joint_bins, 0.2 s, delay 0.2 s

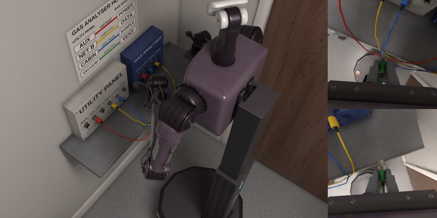R joints -21 -9 19 129 1 -92 -8, 358 -321 150, 22 -5 -97, -23 -97 0, 15. L joints 3 19 -51 121 10 -104 62, 346 41 157, 20 7 -98, 33 -94 0, 16. Torso joints 909. Base. Camera -293 791 1531, 35 -47 -81, -79 -61 1

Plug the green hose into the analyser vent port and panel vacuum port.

138 131 124 117 125 127 124 0 133 116 135 114 123 132 111 1 128 128 128 128
